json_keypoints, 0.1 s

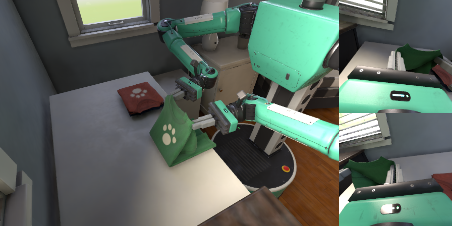R 621 -76 171, 99 13 -7, 12 -99 -2, 5. L 621 92 179, 98 -20 -7, -20 -98 2, 4. Base. Camera 912 433 628, -37 -64 -67, -87 50 0
{"right": {"points": [502.6, -90.9, 178.7, 619.9, -63.6, 171.2, 622.9, -88.0, 170.7]}, "left": {"points": [503.9, 116.0, 187.7, 618.7, 80.3, 179.3, 623.5, 103.8, 178.8]}, "base": [0.0, 0.0, 0.000]}

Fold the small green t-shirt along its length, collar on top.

{"right": {"points": [481.3, -90.8, 161.4, 598.7, -62.7, 160.4, 602.0, -88.8, 160.2]}, "left": {"points": [482.3, 115.0, 169.2, 597.6, 79.5, 167.6, 602.5, 104.6, 167.2]}, "base": [0.2, 0.0, 0.000]}
